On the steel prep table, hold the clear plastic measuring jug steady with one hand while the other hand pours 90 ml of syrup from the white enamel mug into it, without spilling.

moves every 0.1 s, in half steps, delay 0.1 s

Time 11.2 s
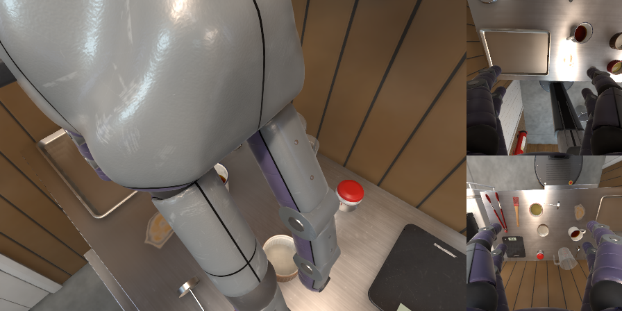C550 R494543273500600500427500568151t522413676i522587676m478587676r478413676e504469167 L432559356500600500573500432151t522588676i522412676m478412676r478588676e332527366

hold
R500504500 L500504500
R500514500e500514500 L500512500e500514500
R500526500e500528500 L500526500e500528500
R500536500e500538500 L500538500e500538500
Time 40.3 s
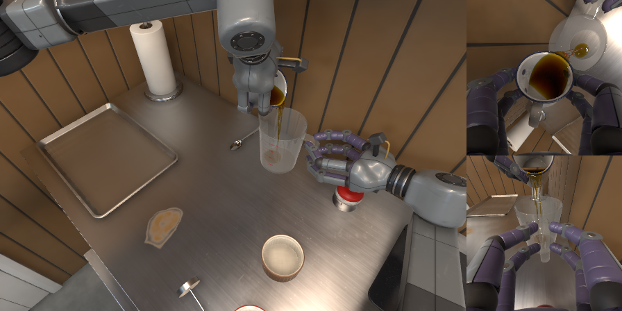C550 R548624357433528569572500569017t522481675i522517675m478519675r478483675e525579232 L517597381516584552474555421069t523544676i522456675m478456675r478545676e401549358

L499498497503500504500
L499498497503500504500
L499498497503500504500
L501498498503500504500
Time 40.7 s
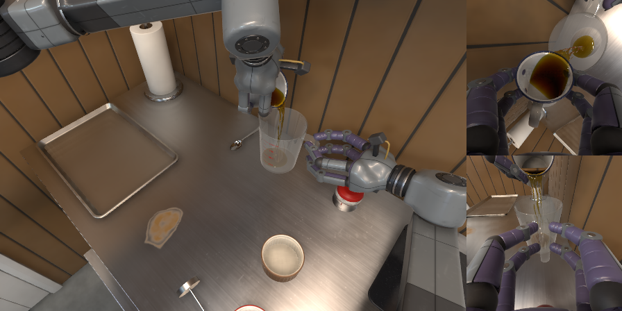C550 R548624357433528569572500569017t522481675i522517675m478519675r478483675e525579232 L517597381514583554472556422069t523544676i522456675m478456675r478545676e403548358

L501496498504500502500
hold
hold
hold
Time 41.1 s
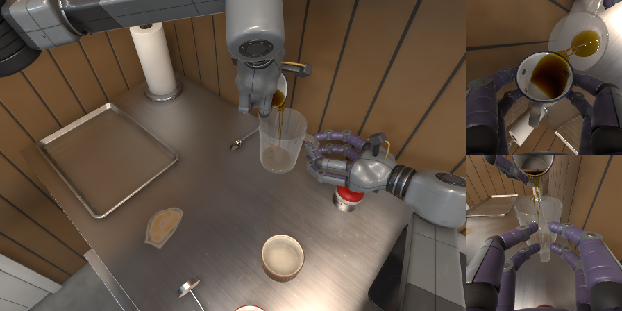C550 R548624357433528569572500569017t522481675i522517675m478519675r478483675e525579232 L517596381513582555472557423069t523544676i522456675m478456675r478545676e403548357

hold
hold
hold
hold
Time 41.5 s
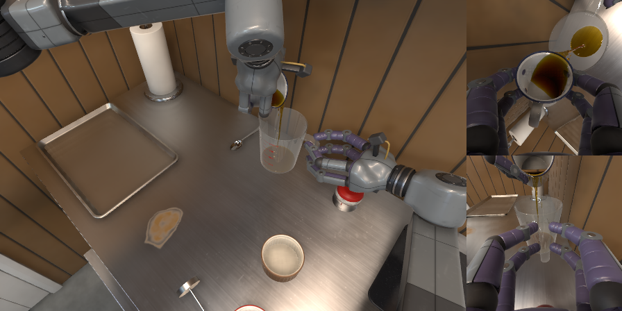C550 R548624357433528569572500569017t522481675i522517675m478519675r478483675e525579232 L517596381513582555472557423069t523544676i522456675m478456675r478545676e403548357

hold
hold
hold
hold
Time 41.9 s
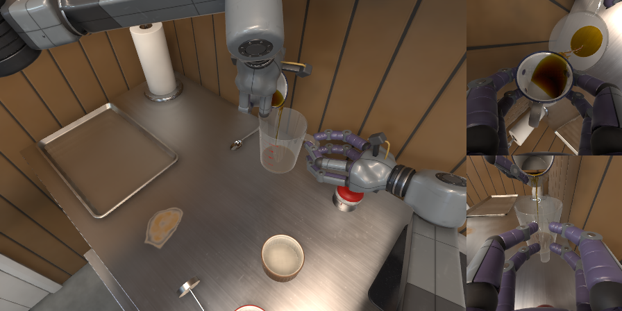C550 R548624357433528569572500569017t522481675i522517675m478519675r478483675e525579232 L517596381513582555472557423069t523544676i522456675m478456675r478545676e403548357

hold
hold
hold
hold
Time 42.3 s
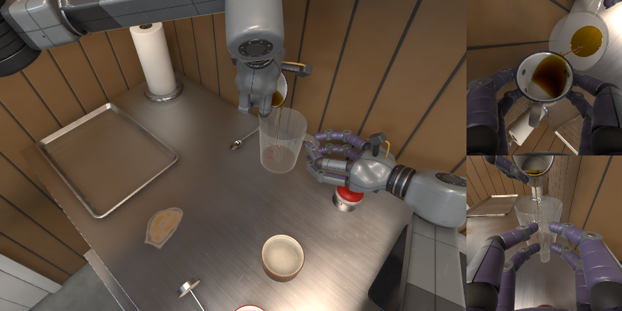C550 R548624357433528569572500569017t522481675i522517675m478519675r478483675e525579232 L517596381513582555472557423069t523544676i522456675m478456675r478545676e403548357

hold
hold
hold
hold
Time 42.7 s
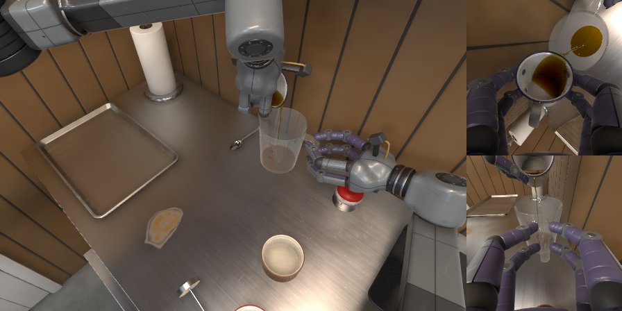C550 R548624357433528569572500569017t522481675i522517675m478519675r478483675e525579232 L517596381513582555472557423069t523544676i522456675m478456675r478545676e403548357

hold
hold
hold
hold
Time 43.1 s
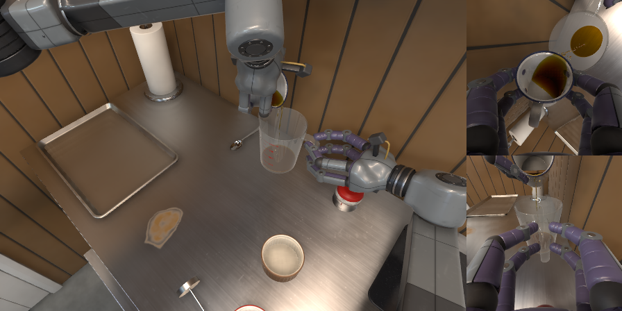C550 R548624357433528569572500569017t522481675i522517675m478519675r478483675e525579232 L517596381513582555472557423069t523544676i522456675m478456675r478545676e403548357

hold
hold
hold
hold
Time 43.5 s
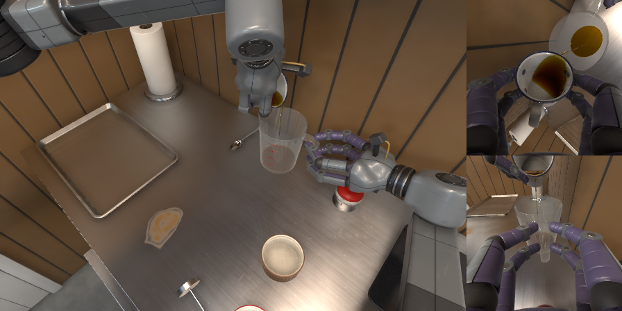C550 R548624357433528569572500569017t522481675i522517675m478519675r478483675e525579232 L517596381513582555472557423069t523544676i522456675m478456675r478545676e403548357

hold
hold
hold
hold
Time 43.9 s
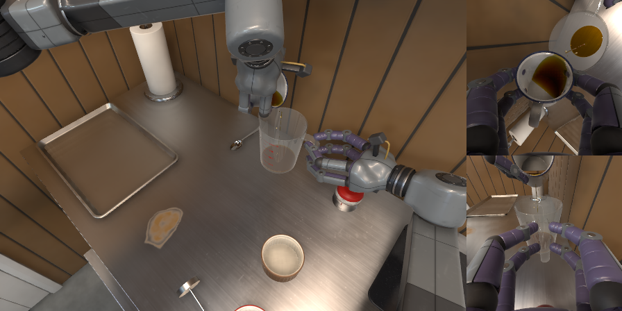C550 R548624357433528569572500569017t522481675i522517675m478519675r478483675e525579232 L517596381513582555472557423069t523544676i522456675m478456675r478545676e403548357

hold
hold
hold
hold
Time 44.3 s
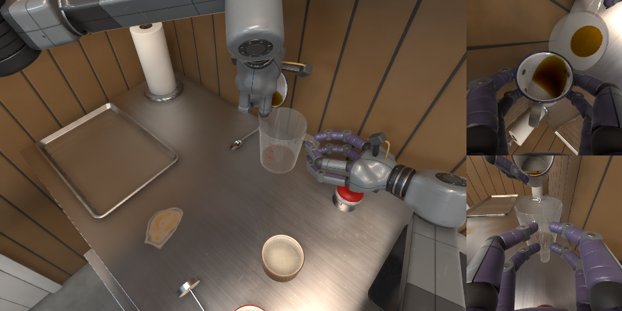C550 R548624357433528569572500569017t522481675i522517675m478519675r478483675e525579232 L517596381513582555472557423069t523544676i522456675m478456675r478545676e403548357

hold
hold
hold
hold
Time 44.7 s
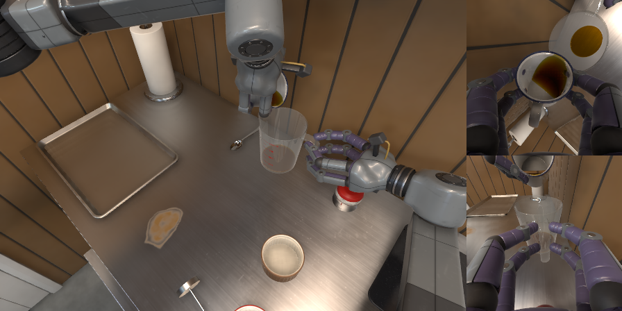C550 R548624357433528569572500569017t522481675i522517675m478519675r478483675e525579232 L517596381513582555472557423069t523544676i522456675m478456675r478545676e403548357

L501498498501500503500
hold
L501498498503500504500
hold
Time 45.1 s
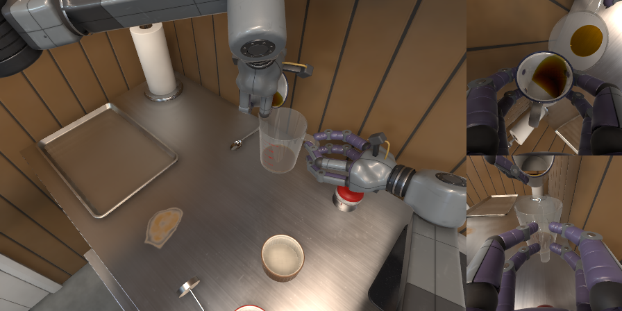C550 R548624357433528569572500569017t522481675i522517675m478519675r478483675e525579232 L517596381512582556471557423069t523544676i522456675m478456675r478545676e404548356

L499496497503500504500
L502496496505500504500
L502498496506500505500
L501498498506500505500
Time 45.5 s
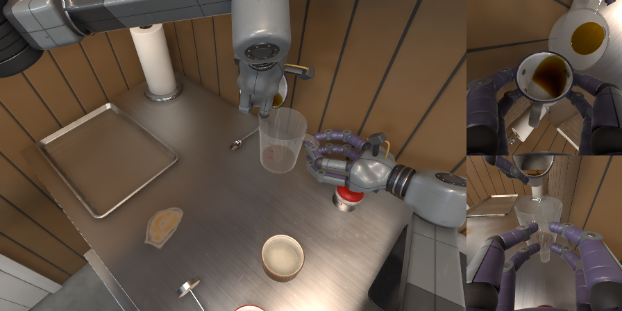C550 R548624357433528569572500569017t522481675i522517675m478519675r478483675e525579232 L518596380509580559469558425069t523544676i522456675m478456675r478545676e406547355

L501498498505500504500
L502498496504500506500
L502498496504500506500
L501498498505500504500
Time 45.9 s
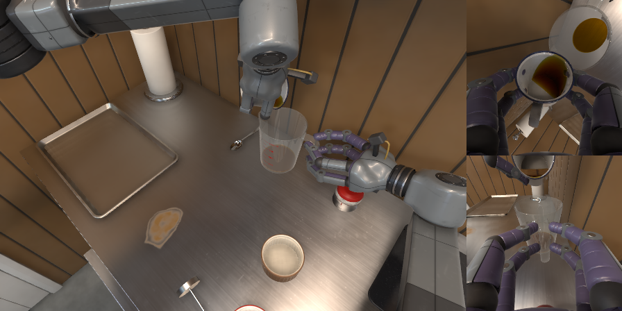C550 R548624357433528569572500569017t522481675i522517675m478519675r478483675e525579232 L518596380505579561466559427069t523544676i522456675m478456675r478545676e409546353

L501498498
L501498498502500501500
L498498499
hold
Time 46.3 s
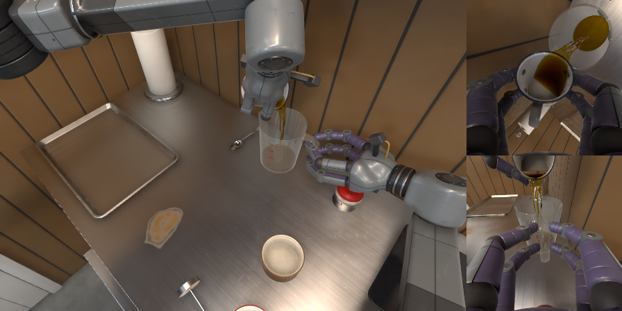C550 R548624357433528569572500569017t522481675i522517675m478519675r478483675e525579232 L518596380505578563465560428069t523544676i522456675m478456675r478545676e410546352

hold
hold
hold
hold
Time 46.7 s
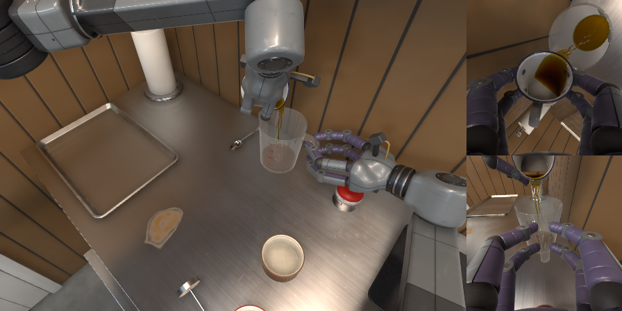C550 R548624357433528569572500569017t522481675i522517675m478519675r478483675e525579232 L518596380505578563465560428069t523544676i522456675m478456675r478545676e410546352

hold
hold
hold
hold
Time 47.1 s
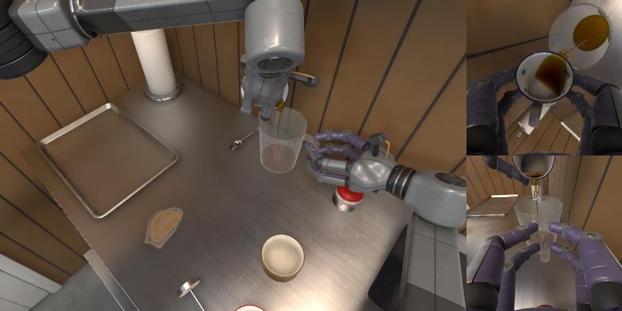C550 R548624357433528569572500569017t522481675i522517675m478519675r478483675e525579232 L518596380505578563465560428069t523544676i522456675m478456675r478545676e410546352

hold
hold
hold
hold
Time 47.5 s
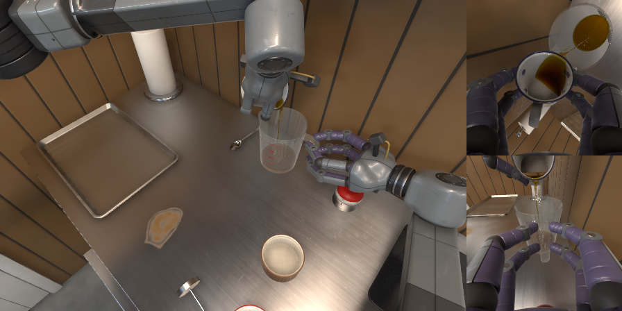C550 R548624357433528569572500569017t522481675i522517675m478519675r478483675e525579232 L518596380505578563465560428069t523544676i522456675m478456675r478545676e410546353

hold
hold
hold
hold
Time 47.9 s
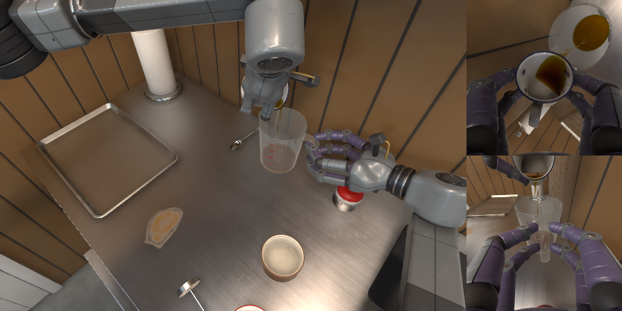C550 R548624357433528569572500569017t522481675i522517675m478519675r478483675e525579232 L518596380505578563465560428069t523544676i522456675m478456675r478545676e410546353

hold
hold
hold
hold
